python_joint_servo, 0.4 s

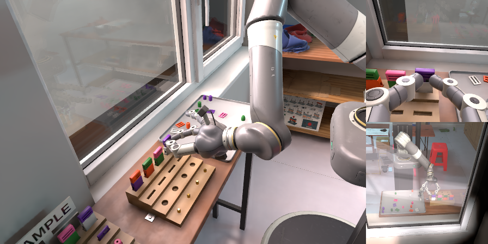R joints 12 49 54 140 72 -107 90, 579 202 99, 94 -5 -33, -5 -100 0, 9, tips 0 -18 176, 30 110 167, 0 14 178, -30 112 167. Torso joints 731. Camera 271 692 552, 40 -72 -56, -90 -44 -8
arm.servo_j([0.202, 0.850, 0.945, 2.440, 1.258, -1.871, 1.568])
arm.gripper.move(0.009)
arm.move_thumb(0.000, -0.018, 0.176)
arm.move_index(0.030, 0.110, 0.167)
arm.move_middle(0.000, 0.014, 0.178)
arm.move_ring(-0.030, 0.112, 0.167)
torso.move(0.731)

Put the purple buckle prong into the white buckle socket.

arm.servo_j([0.192, 0.863, 0.933, 2.436, 1.254, -1.884, 1.580])
arm.gripper.move(0.000)
arm.move_thumb(0.000, -0.015, 0.175)
arm.move_middle(0.000, 0.009, 0.177)
arm.move_ring(-0.030, 0.116, 0.164)
